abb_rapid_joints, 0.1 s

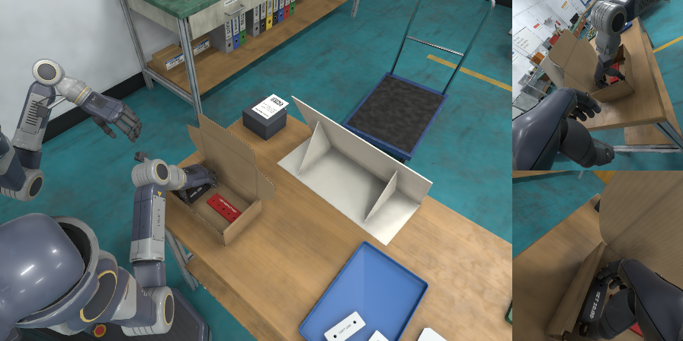R joints -26 13 -22 94 -22 -79 46, 433 38 881, 2 0 -100, 100 3 2, 78, tips 14 3 125, 21 95 126, 4 96 125, -12 90 122, -28 91 108. L joints 83 24 -52 115 73 -108 -60, 359 255 1016, 14 -12 -98, -43 89 -17, 60, tips 15 -9 125, 21 -84 125, 4 -84 126, -12 -85 122, -27 -87 109. Torso joints 660. Base. Camera 150 -492 1708, 44 43 -79, 69 -72 0
T_ROB_R: MoveAbsJ [-25.8,12.9,-21.9,94.1,-22.3,-78.8,45.7], vmax, fine, tool0;
T_ROB_R: g_MoveTo 77.6;
T_ROB_R: Set_thumb [14.2,2.5,124.7];
T_ROB_R: Set_index [20.8,94.8,125.5];
T_ROB_R: Set_middle [3.7,95.5,125.3];
T_ROB_R: Set_ring [-12.3,90.1,122.0];
T_ROB_R: Set_little [-27.6,91.4,108.4];
T_ROB_L: MoveAbsJ [83.2,24.2,-51.7,115.2,73.0,-107.7,-59.5], vmax, fine, tool0;
T_ROB_L: g_MoveTo 59.7;
T_ROB_L: Set_thumb [14.9,-9.5,124.7];
T_ROB_L: Set_index [21.1,-84.1,125.5];
T_ROB_L: Set_middle [4.4,-84.1,125.9];
T_ROB_L: Set_ring [-12.5,-84.8,121.5];
T_ROB_L: Set_little [-27.3,-87.2,109.1];
Set_torso [660.2];
Set_base [0.0,0.0,0.0];

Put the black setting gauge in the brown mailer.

T_ROB_R: MoveAbsJ [-25.8,12.8,-21.9,93.7,-22.5,-78.3,46.0], vmax, fine, tool0;
T_ROB_R: g_MoveTo 63.0;
T_ROB_R: Set_thumb [15.9,40.4,119.8];
T_ROB_R: Set_index [20.7,71.7,125.6];
T_ROB_R: Set_middle [3.9,81.6,124.5];
T_ROB_R: Set_ring [-12.4,90.3,122.1];
T_ROB_R: Set_little [-27.8,92.0,108.6];
T_ROB_L: g_MoveTo 60.0;
T_ROB_L: Set_thumb [15.0,-9.3,124.7];
T_ROB_L: Set_index [21.1,-84.3,125.5];
T_ROB_L: Set_middle [4.4,-84.3,125.9];
T_ROB_L: Set_ring [-12.4,-85.2,121.5];
T_ROB_L: Set_little [-27.3,-87.4,109.1];
